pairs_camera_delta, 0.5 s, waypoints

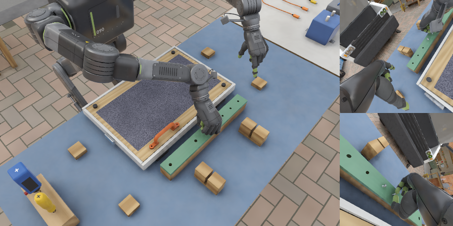R 129 69 1001, -19 74 65, 72 56 -42, 0, tips 17 35 106, 19 53 108, 6 44 68, -10 40 61, -21 40 55. L 304 -187 1081, 0 60 80, -35 -75 56, 72, tips 15 12 123, 15 -106 124, 7 -44 74, -10 -40 66, -22 -39 60. Base. Camera 904, 0 -60 -80

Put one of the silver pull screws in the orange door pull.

R: position x=-1 y=-5 z=-7 rotation rx=+0.5 ry=-0.2 rz=-0.8 grip=+1 thumb thumb_x=+1 thumb_y=+3 thumb_z=-1 index index_x=+1 index_y=-3 index_z=-1 middle middle_x=+0 middle_y=+0 middle_z=-1 ring ring_x=+0 ring_y=+1 ring_z=-1 little little_x=+0 little_y=+0 little_z=+0 | L: position x=+0 y=+0 z=+0 rotation rx=+0.0 ry=+0.0 rz=+0.1 grip=-1 thumb thumb_x=+0 thumb_y=+0 thumb_z=+0 index index_x=+0 index_y=+1 index_z=+0 middle middle_x=+0 middle_y=+0 middle_z=+0 ring ring_x=+0 ring_y=+0 ring_z=+0 little little_x=+0 little_y=+0 little_z=+0 | base forward=+0 left=+0 turn_left=+0.0
